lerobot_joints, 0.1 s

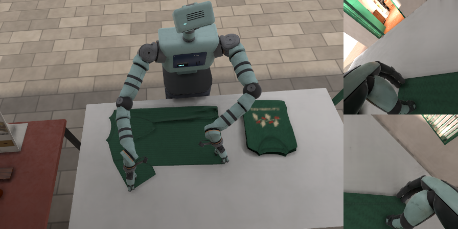R joints 64 45 -42 47 65 -61 44, 705 -377 17, -1 0 -100, 97 -22 -1, 38, tips 13 14 105, 18 64 105, 4 64 105. L joints 91 32 -95 76 80 -90 137, 616 110 19, 0 1 -100, -81 -58 0, 38, tips 13 -14 104, 18 -64 105, 3 -65 105. Torso joints 215. Base. Camera 1028 -157 1284, -50 2 -87, 10 99 -4
{"right_j1.pos": 63.6, "right_j2.pos": 44.7, "right_j3.pos": -42.0, "right_j4.pos": 47.3, "right_j5.pos": 64.6, "right_j6.pos": -60.6, "right_j7.pos": 44.2, "right_grip.pos": 47, "right_thumb_x.pos": 12.8, "right_thumb_y.pos": 14.2, "right_thumb_z.pos": 104.6, "right_index_x.pos": 17.6, "right_index_y.pos": 64.4, "right_index_z.pos": 105.2, "right_middle_x.pos": 3.5, "right_middle_y.pos": 64.5, "right_middle_z.pos": 105.1, "left_j1.pos": 90.7, "left_j2.pos": 32.3, "left_j3.pos": -94.8, "left_j4.pos": 75.9, "left_j5.pos": 80.4, "left_j6.pos": -90.2, "left_j7.pos": 137.0, "left_grip.pos": 47, "left_thumb_x.pos": 12.8, "left_thumb_y.pos": -14.2, "left_thumb_z.pos": 104.1, "left_index_x.pos": 17.8, "left_index_y.pos": -64.2, "left_index_z.pos": 105.0, "left_middle_x.pos": 3.3, "left_middle_y.pos": -64.7, "left_middle_z.pos": 105.0, "t1.pos": 215.0, "forward.pos": 0.0, "left.pos": 0.0, "turn_left.pos": 0.0}

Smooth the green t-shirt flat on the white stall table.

{"right_j1.pos": 63.5, "right_j2.pos": 44.5, "right_j3.pos": -42.1, "right_j4.pos": 46.9, "right_j5.pos": 64.4, "right_j6.pos": -60.1, "right_j7.pos": 43.9, "right_grip.pos": 47, "right_thumb_x.pos": 12.9, "right_thumb_y.pos": 14.0, "right_thumb_z.pos": 104.6, "right_index_x.pos": 17.5, "right_index_y.pos": 64.6, "right_index_z.pos": 105.3, "right_middle_x.pos": 3.6, "right_middle_y.pos": 64.5, "right_middle_z.pos": 105.0, "left_j1.pos": 90.4, "left_j2.pos": 32.1, "left_j3.pos": -94.9, "left_j4.pos": 75.6, "left_j5.pos": 80.0, "left_j6.pos": -89.9, "left_j7.pos": 137.0, "left_grip.pos": 47, "left_thumb_x.pos": 13.0, "left_thumb_y.pos": -13.9, "left_thumb_z.pos": 104.1, "left_index_x.pos": 17.8, "left_index_y.pos": -64.4, "left_index_z.pos": 104.9, "left_middle_x.pos": 3.3, "left_middle_y.pos": -64.2, "left_middle_z.pos": 105.4, "t1.pos": 215.0, "forward.pos": 0.2, "left.pos": -0.1, "turn_left.pos": 0.0}
